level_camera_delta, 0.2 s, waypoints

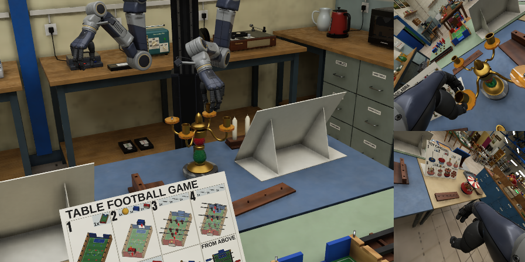R -467 442 1780, 0 100 0, -47 0 -88, 43, tips 15 17 124, 24 76 125, 7 76 125, -10 41 66, -21 39 59. L 34 574 1604, -1 100 -1, -53 0 85, 30, tips 15 -24 124, 24 -70 125, 6 -69 125, -10 -41 65, -21 -40 58. Base. Camera 811, -1 39 92, 100 3 0

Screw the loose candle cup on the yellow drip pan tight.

R499500500500500500499t499500500m500500500r500500500l501500499 L499501501501450500501t500499500i500500500m500500500r500501501l500500501 B500500500
